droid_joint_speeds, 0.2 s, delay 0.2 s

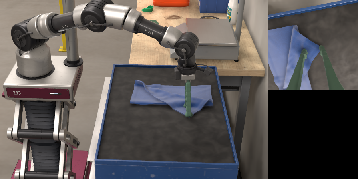R joints -57 60 21 50 -19 68 -18, 332 652 980, 1 8 -100, 100 4 1, 47. Torso joints 228. Camera 1754 523 1889, -86 -4 -51, -5 100 0

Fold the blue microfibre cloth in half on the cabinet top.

[-0.01, -0.02, 0.00, 0.05, 0.01, -0.03, 0.03, 0.61, 0.000]
